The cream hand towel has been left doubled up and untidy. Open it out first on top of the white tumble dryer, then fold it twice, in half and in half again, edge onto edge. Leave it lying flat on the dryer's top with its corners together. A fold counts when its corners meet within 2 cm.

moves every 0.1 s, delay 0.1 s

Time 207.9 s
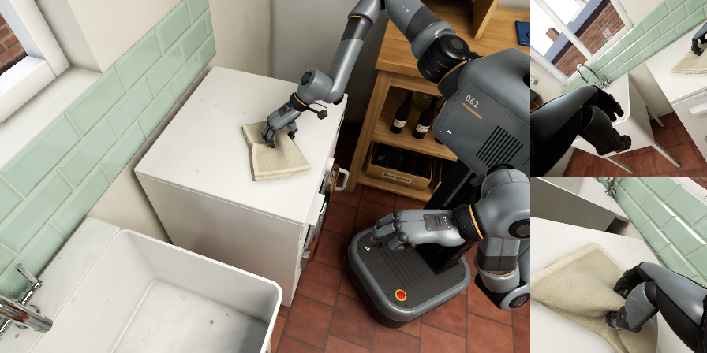C553 R509700435499600500403499475040t517519623i526575624m506574624r487541564e586612504 L562656323474597502596526491038t517481624i526426625m506426625r487460567e637696314

Rr500500501
hold
hold
R500499500501500498500
R499499500501500495500
R499499500501500494500
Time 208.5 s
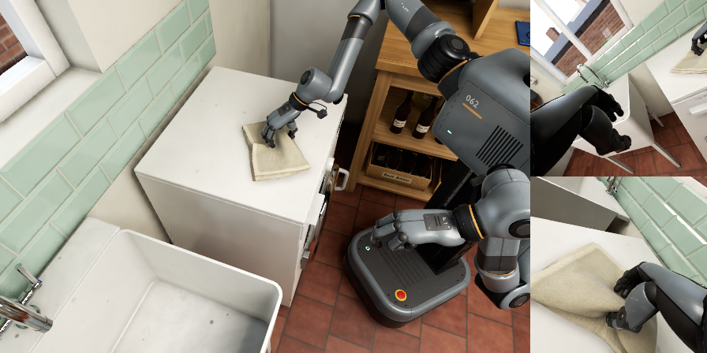C553 R509699435503600500403503475040t517518623i526575624m506574624r487541565e585612504 L562656323474597502596526491038t517481624i526426625m506426625r487460567e637696314

R499498499502500495500
R499498500502500495500
R499499500502500495500
R498499500502500495500
R499499500501500495500
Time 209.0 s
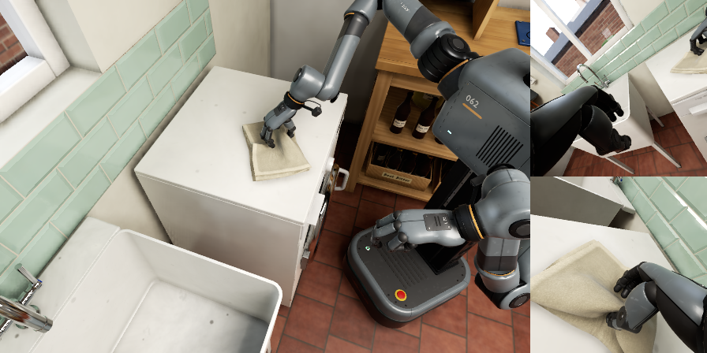C553 R509698435511599503404512475040t517518623i526575624m506574624r487541565e583611502 L562656323474597502596526491038t517481624i526426625m506426625r487460567e637696314

hold
R500499500501500499500
hold
hold
R501500500499500502500t500499500
